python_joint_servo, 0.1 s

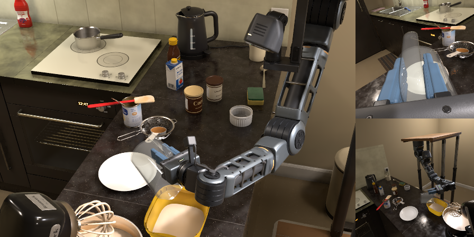R joints -81 41 18 66 -98 -104 -103, 685 475 1114, 78 -61 -13, -61 -79 0, 26. Torso joints 494. Camera 326 1401 1921, 26 -78 -57, -96 -29 -3
arm.servo_j([-1.414, 0.710, 0.309, 1.146, -1.702, -1.809, -1.796])
arm.gripper.move(0.026)
torso.move(0.494)

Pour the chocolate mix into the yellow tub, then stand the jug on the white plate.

arm.servo_j([-1.418, 0.705, 0.379, 1.266, -1.581, -1.784, -1.869])
arm.gripper.move(0.000)
